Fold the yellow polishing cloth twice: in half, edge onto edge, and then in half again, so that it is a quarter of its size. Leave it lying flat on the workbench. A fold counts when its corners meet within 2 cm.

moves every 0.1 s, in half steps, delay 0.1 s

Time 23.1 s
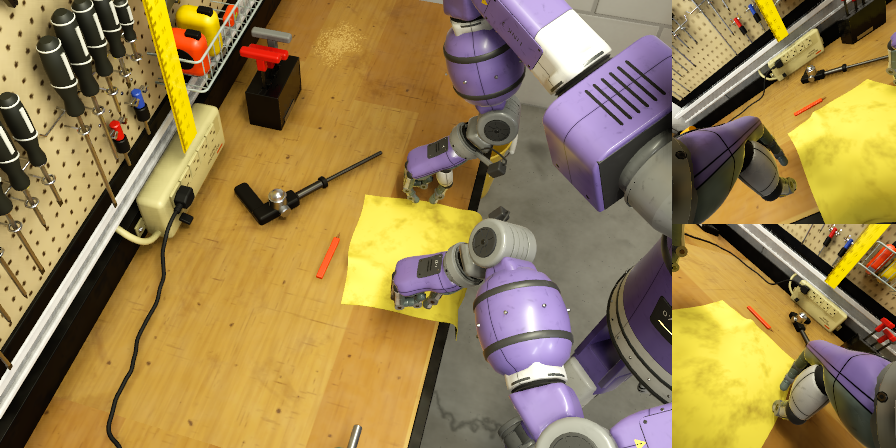C553 R537757458500600500400500509008t515530624i515563625m506543575r490540566e543639469 L528749400500600500598500482010t515471624i515436625m506456574r490459566e568707320

R513508506502512498500t500499500 L504540530e530544536
R509506503500508498500 L503528522e518526524
R504506499500506500500 L502522514e510512515
R502504500500504500500 L499512508e507508509
R500502500500502500500 L499508504e509510507
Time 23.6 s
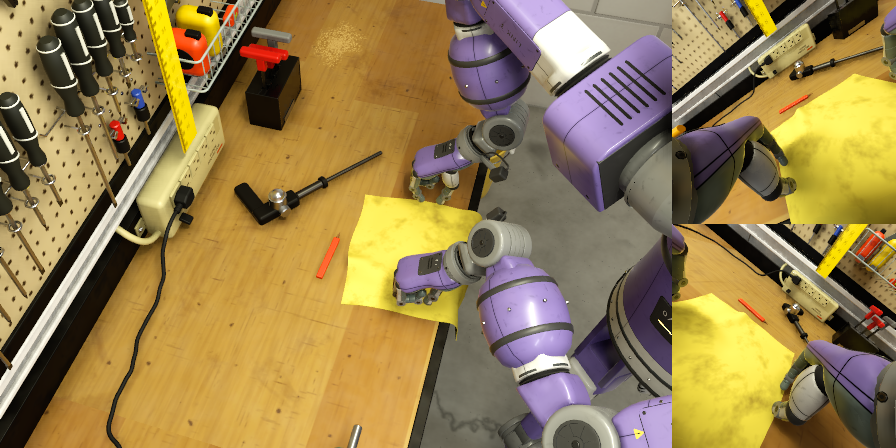C553 R540758459501600500402501518010t515529624i515564625m506543575r490540566e544642471 L529758406500600500598500482010t515471624i515436625m506456574r490459566e575718329

R500500500 Le507510505
hold
hold
hold
L500504498t500502500i499497500
L499510492502502498500
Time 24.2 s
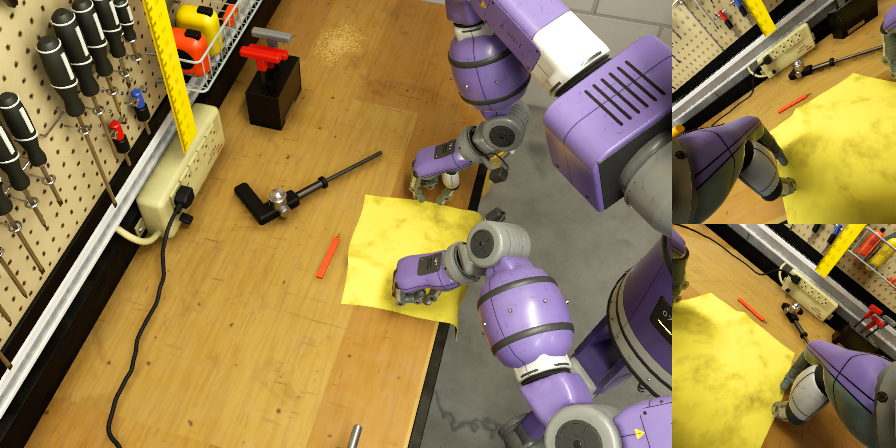C553 R540758459500600500402500518010t515529624i515564625m506543575r490540566e544642471 L529759406499600500598501482011t515472624i515435625m506456574r490459566e576719329

L499514490
L499510492i500499500
L500508498
L500506500
L502508500
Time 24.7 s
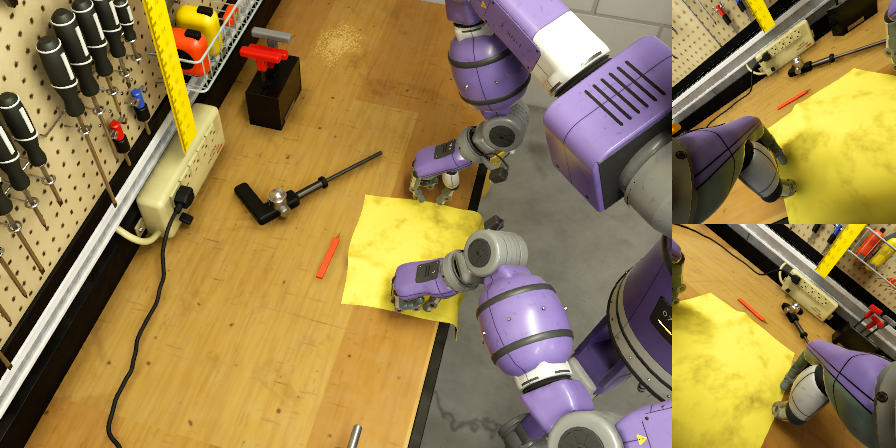C553 R540758459500600500402500518010t515529624i515564625m506543575r490540566e544642471 L529761405500600500598500481013t515473624i515433625m506456574r490459566e577720328

hold
Lt501501500
L500508500
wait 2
Lt501498500i500501500
Lt500496500i500503500
L502506500
Lt500495500i500504500
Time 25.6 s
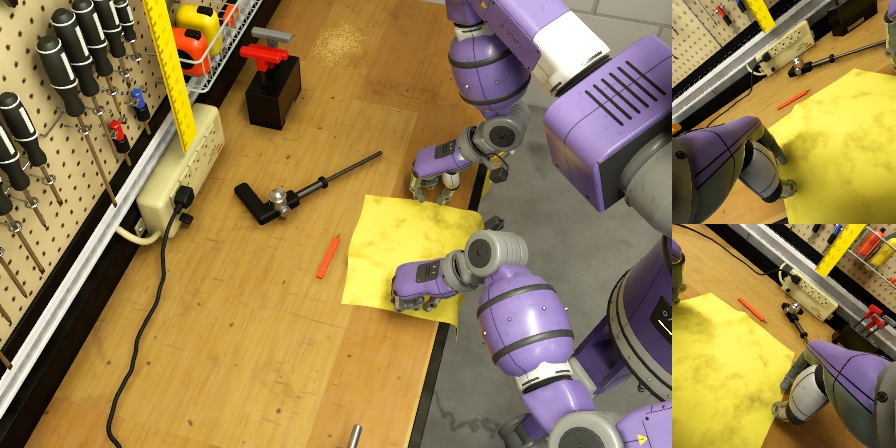C553 R540758459500600500402500518010t515529624i515564625m506543575r490540566e544642471 L529761405500600501598500481012t515473624i515434625m506456574r490459566e577720328

Li500504500
Lt501496500i501504500
Lt501496500i501505500
Lt500496500
Lt500496500i500505500
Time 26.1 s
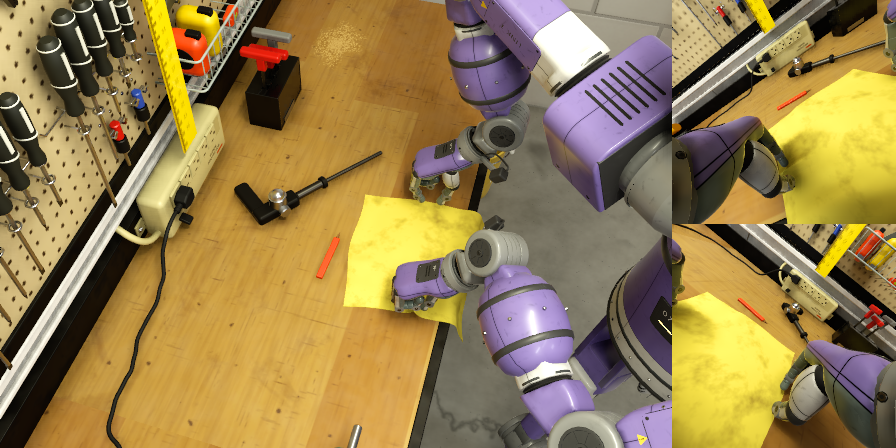C553 R540758459500600500402500518010t515529624i515564625m506543575r490540566e544642471 L529761405500600501598500481005t515467624i516438625m506457574r490459566e577720328

Lt500496500i500505500
Lt500495500i500505500
Lt500495500i501506500
L502506498t500494500i500501500
Lt500492499i500501499
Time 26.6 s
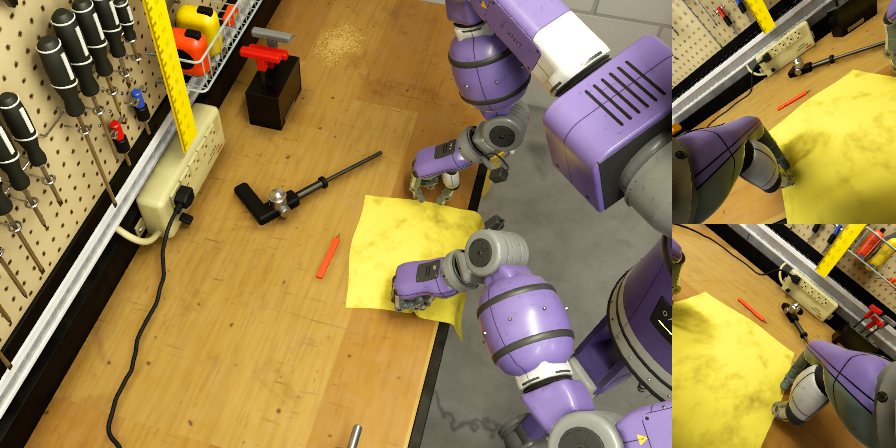C553 R540758459500600500402500518010t515529624i515564625m506543575r490540566e544642471 L529761405500600501598500481000t515463625i516443626m506457574r490459566e577720328

Lt500491499
Lt501495498i501507498
L500506498t501492497i502512497m500500498r500500499
Lt502489495i503516495m500500497r500500497
Lm500500497
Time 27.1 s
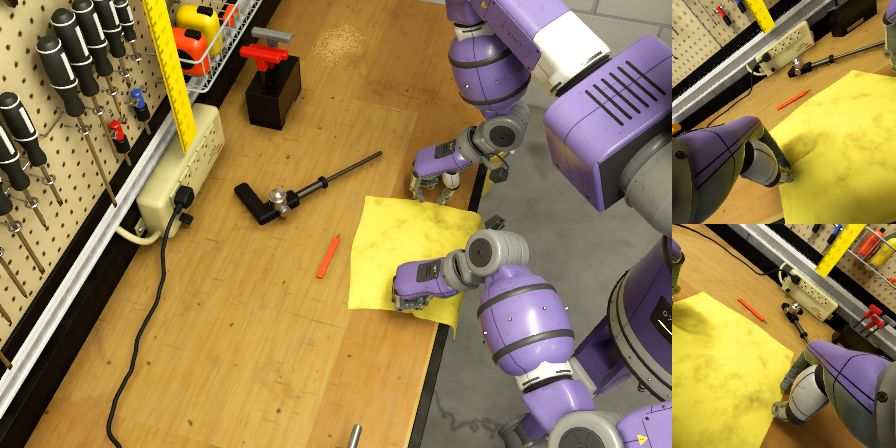C553 R540758459500600500402500518010t515529624i515564625m506543575r490540566e544642471 L529761405500600501598500481000t515460625i516444626m506457573r490459565e577720328

Li502512496m500500497r500500497
Lm500500497r500500497
Lm500500497
Lm500500497r500500497
Lm500500497
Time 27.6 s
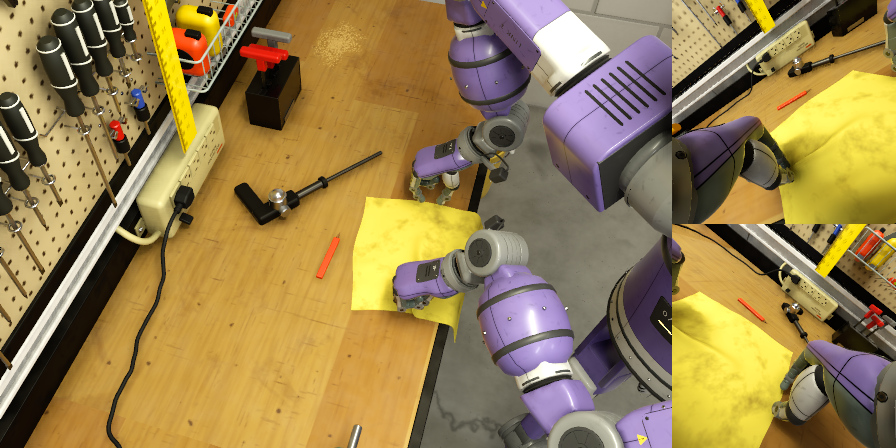C553 R540758459500600500402500518010t515529624i515564625m506543575r490540566e544642471 L529761405500600501598500481000t516460625i517445626m506456569r490459561e577720328

Lm500500497r500499497
Lm500500497
Lr500499498
Lm500499498r499499499
hold
Lr500499499
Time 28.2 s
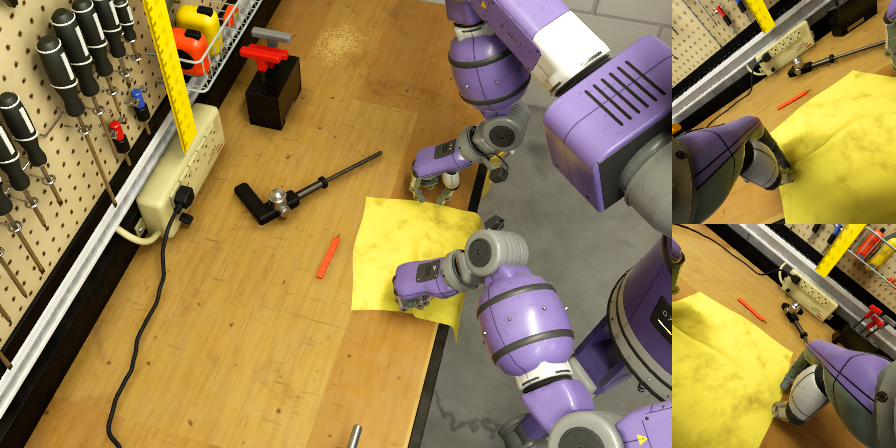C553 R540758459500600500402500518010t515529624i515564625m506543575r490540566e544642471 L529761405500600501598500481000t516460625i517445626m506455563r490457556e577720328

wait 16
R500502500t500497500i500503500
R503508495500502500500
R507514493
R505512495500502500500
R502506498
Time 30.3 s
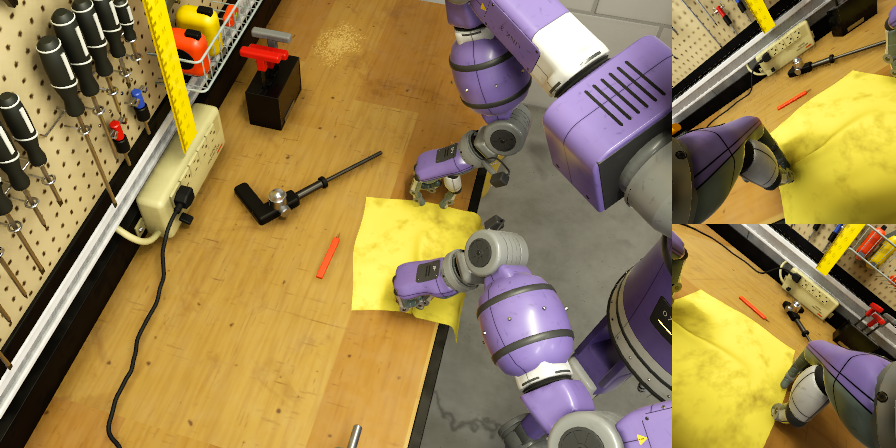C553 R541760458501600500402501519014t515526624i515567625m506543575r490540566e544644472 L529761405500600501598500481000t516460625i517445626m506455563r490457556e577720328

R500504500
R500504500
R500504500
R500506500
hold
L500506500
Rt501500501
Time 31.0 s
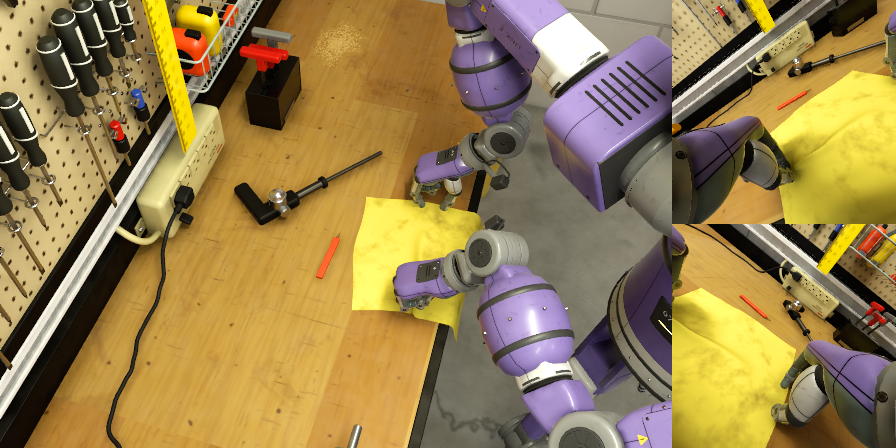C553 R540761458500600500402500520014t514526624i515567625m506543575r490540566e544645473 L529761405500600501598500481000t516460625i517445626m506455563r490457556e577720328

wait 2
Ri499501500
Rt501504500i500497500
R500504500t501506500i500496500
Ri500496500
R498504502t500506500i500495500
Rt500506499i500495500
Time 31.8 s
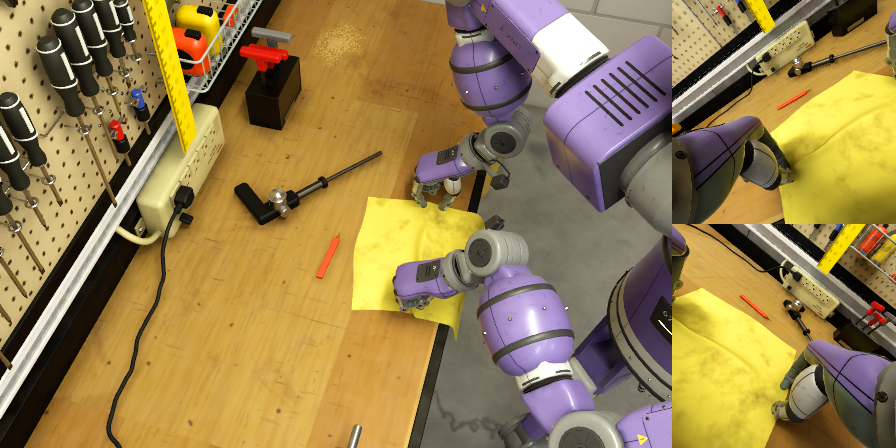C553 R541761458501600500402501520008t515530625i515563625m506543575r490540566e544645473 L529761405500600501598500481000t516460625i516445626m506455563r490457556e577720328

Rt500506499i500495500
Rt500506500i500495500
Ri500495500
R500504500t500504500i501494500
Rt500506500i501494500
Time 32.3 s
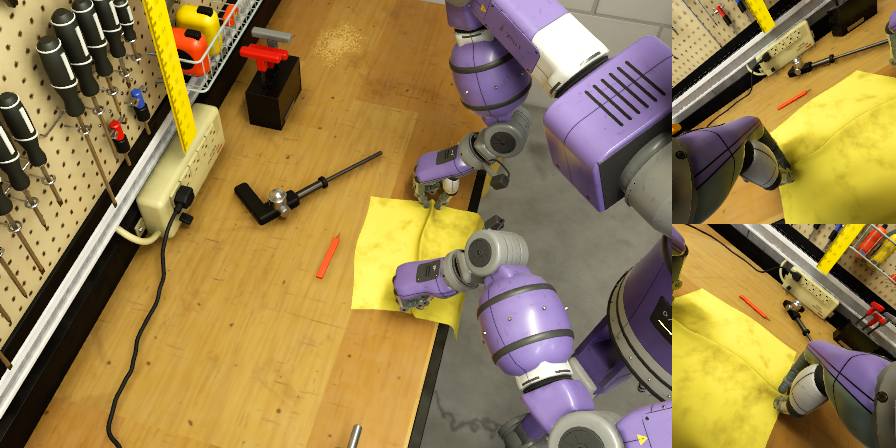C553 R541761458500600500402500520000t515537625i516557626m506543575r490540566e544645473 L529761405500600501598500481000t516460625i516445626m506455563r490457556e577720328

Rt500506500i501493499
Rt500506500i501492498
Rt501505498i501494498
Rt502510497i502489497m500500498r500500499
R500504500t502515495i503485495m500500497r500500497
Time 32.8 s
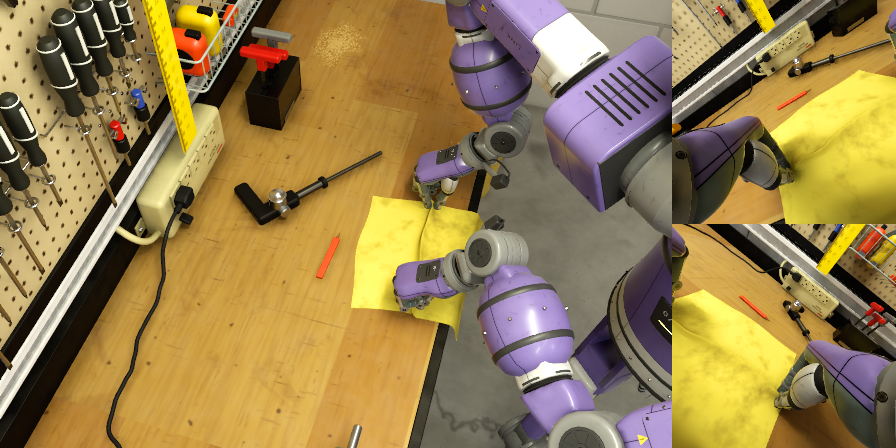C553 R540760458500600500402500520000t514539626i516554626m506543575r490540566e544645473 L529761405500600501598500481000t516460625i516445626m506455563r490457556e577720328

R500504500m500500497
Rm500500497r500500497
Rm500500497r500500497
Rm500500497
Rm500500497r500500497
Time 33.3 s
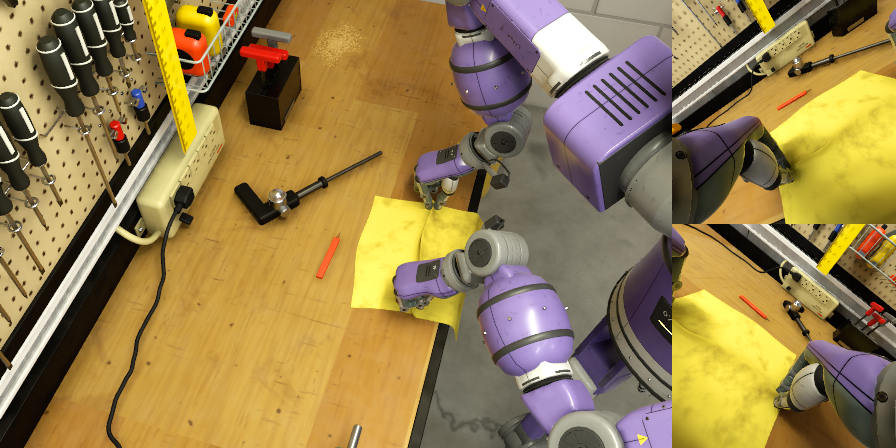C553 R540760458500600500402500520000t515538626i518553626m506543570r490541562e544645473 L529761405500600501598500481000t516460625i516445626m506455563r490457556e577720328

Rm500500497
Rm500500497r500501497
Rm500500497r500501497
R498502500m500500497 L500502500
R494490501m500501498r500501498 L494492501
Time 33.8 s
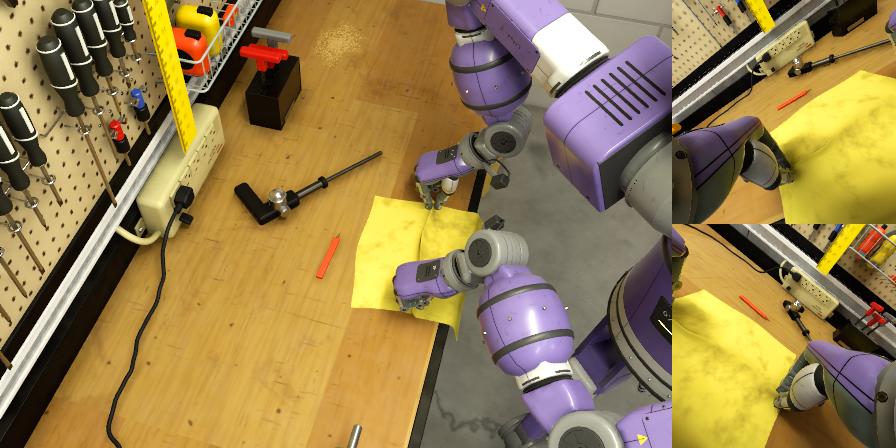C553 R540760458500600500402500520000t515538626i518553626m506544565r490541558e544645473 L529761405500600501598500481000t516460625i516445626m506455563r490457556e577720328

R488476502 L488478502
R484460500m500501499r500501499 L484460504
R484458500 L484456504
R490472500r500501500 L490472503
hold
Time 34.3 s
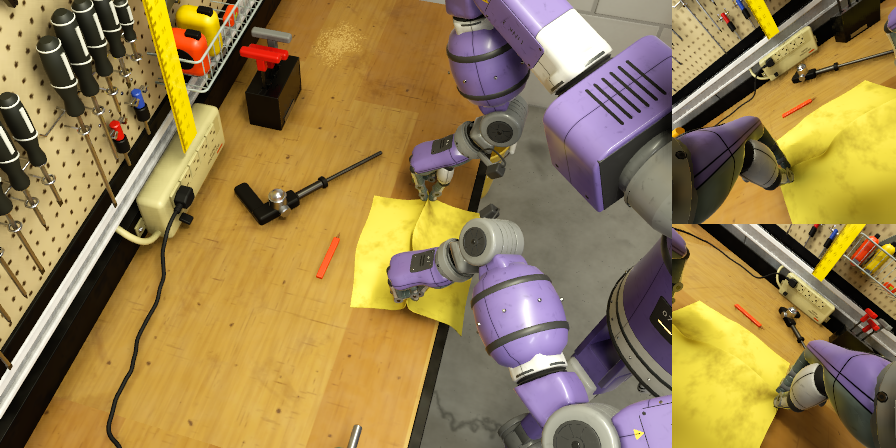C553 R537753459500600500402500520000t515538626i518553626m506545563r490543556e543635467 L526753406500600501598500481000t516460625i517445626m506455563r490457556e574716330

hold
hold
hold
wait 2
R490486503 L490484501508502499500
R479468507 L476466502520502497500e484480476
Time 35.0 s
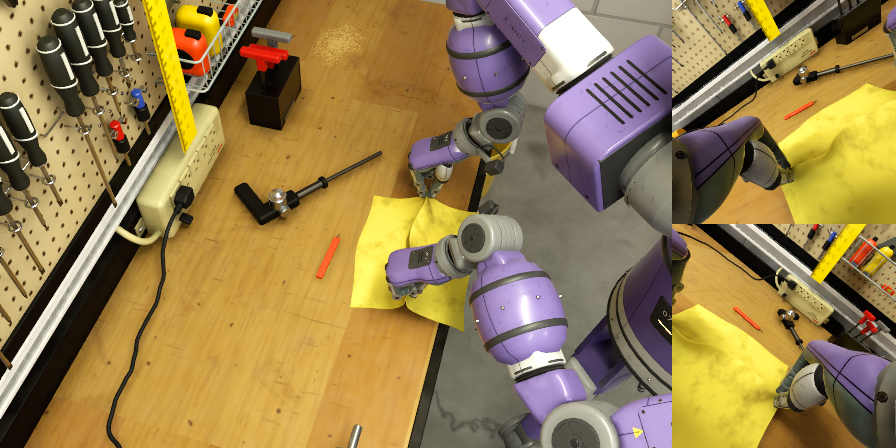C553 R537752458500600500402500520000t515538626i518553626m506545563r490543556e543635467 L526753406500600500598500481000t516460625i517445626m506455563r490457556e574716330

R463448508 L462448500528500496500e470456462
R453436509500500502500 L451436499534500495500e461438457
R445430510 L446426504532500495500e458424464
R443428513 L442426505526500496500e458416474
R439424513 L441424509522500497500e461408486
